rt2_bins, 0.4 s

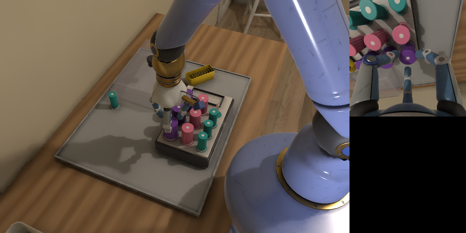R 434 -13 135, 0 0 -100, 58 81 0, 42, tips 0 -29 146, 25 13 147, -26 15 146. Base. Camera 144 424 780, 34 -54 -77, -85 -52 -1

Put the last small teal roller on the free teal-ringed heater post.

0 178 121 141 128 127 105 163 128 126 128 130 130 128 127 129 128 128 128 128
